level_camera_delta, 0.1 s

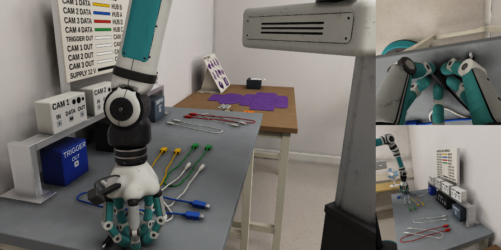R -101 384 534, 3 99 -12, -16 12 98, 27, tips 0 -22 146, 19 -6 146, 13 17 146, -13 17 146, -20 -6 146. Base. Camera 401, 0 29 96, 100 0 0

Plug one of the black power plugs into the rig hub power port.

R499499501491500499499t500500500i500500500m499500500r500501500l500500500
